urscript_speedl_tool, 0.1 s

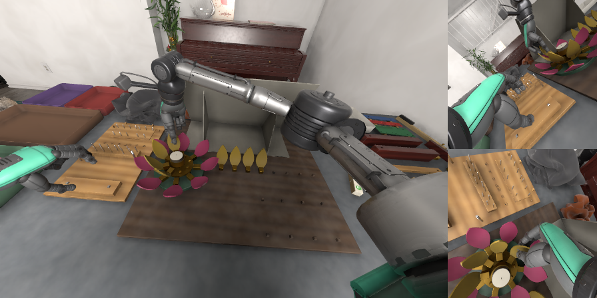R -146 335 368, 15 89 -43, -41 45 79, 0, tips 14 40 124, 21 53 125, 7 52 125, -10 43 56, -22 41 51. L -348 333 226, 15 91 39, -33 42 -84, 58, tips 15 -10 124, 24 -84 125, 6 -83 126, -10 -41 66, -21 -39 60. Base. Camera 429, 4 70 71, 100 -6 0

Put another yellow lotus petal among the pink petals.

speedl(in_tool([-0.001, 0.005, 0.015, 0.00, 0.00, 0.00]), a=5) # right
rq_move(255) # right
set_thumb([0.000, 0.000, 0.000]) # right
set_index([0.000, 0.000, 0.000]) # right
set_middle([0.000, 0.000, 0.000]) # right
set_ring([0.000, 0.000, 0.000]) # right
set_little([0.000, 0.000, 0.000]) # right
speedl(in_tool([0.000, 0.000, 0.000, 0.00, 0.00, 0.00]), a=5) # left
rq_move(99) # left
set_thumb([0.000, 0.000, 0.000]) # left
set_index([0.000, 0.000, 0.000]) # left
set_middle([0.000, 0.000, 0.000]) # left
set_ring([0.000, 0.000, 0.000]) # left
set_little([0.000, 0.000, 0.000]) # left
set_base([0.000, 0.000, 0.00])
